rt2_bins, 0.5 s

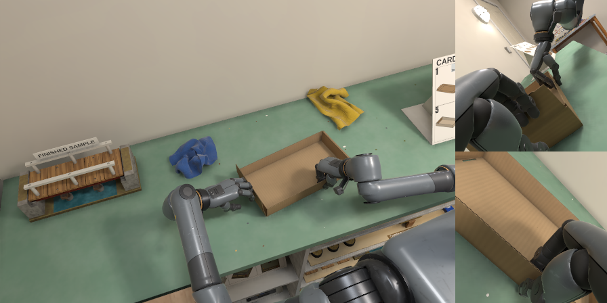R 473 -19 21, 1 0 -100, 98 20 1, 0, tips 17 39 123, 24 51 125, 6 50 123, -13 49 120. L 496 256 71, 4 -53 -85, -6 84 -53, 31, tips 17 -23 123, 26 -70 124, 6 -70 124, -15 -71 121. Camera -50 464 1027, 60 -19 -77, -38 -92 -7

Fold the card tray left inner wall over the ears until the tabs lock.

0 128 128 128 128 128 128 255 128 128 128 128 128 128 128 128 128 128 128 128 130 108 132 128 128 128 171 128 128 128 128 128 128 128 128 129 128 128 128
